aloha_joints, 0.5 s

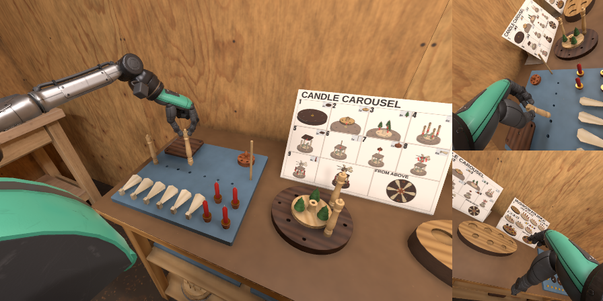R joints 110 113 -75 130 -92 67 -161, 382 -415 332, 25 0 -97, 97 0 25, 96, tips 15 -12 123, 21 106 124, 4 106 125, -13 107 122, -28 104 102. L joints 55 91 -45 89 113 -64 -39, 464 489 197, 0 1 -100, -84 54 0, 10, tips 15 -34 124, 24 -58 125, 6 -60 125, -10 -41 58, -21 -40 52. Torso joints 288. Base. Head 36 32. Camera 108 53 509, 64 50 -58, 59 -80 -5
[0.953, 1.594, -0.794, 1.546, 1.970, -1.124, -0.688, 0.11, 0.015, -0.034, 0.124, 0.024, -0.058, 0.125, 0.006, -0.060, 0.125, -0.010, -0.041, 0.058, -0.021, -0.040, 0.052, 1.912, 1.968, -1.302, 2.266, -1.600, 1.167, -2.809, 1.00, 0.015, -0.012, 0.123, 0.021, 0.106, 0.124, 0.004, 0.106, 0.125, -0.013, 0.107, 0.122, -0.028, 0.104, 0.102, 0.288, 0.000, 0.000, 0.000, 0.636, 0.557]

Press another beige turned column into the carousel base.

[1.132, 1.416, -0.914, 1.823, 1.659, -1.089, -0.216, 0.00, 0.015, -0.040, 0.122, 0.023, -0.055, 0.124, 0.006, -0.056, 0.123, -0.010, -0.044, 0.056, -0.021, -0.041, 0.052, 1.913, 1.968, -1.300, 2.264, -1.598, 1.169, -2.810, 1.00, 0.015, -0.012, 0.123, 0.021, 0.106, 0.124, 0.004, 0.106, 0.125, -0.013, 0.107, 0.122, -0.028, 0.104, 0.102, 0.287, 0.000, 0.000, 0.000, 0.636, 0.557]
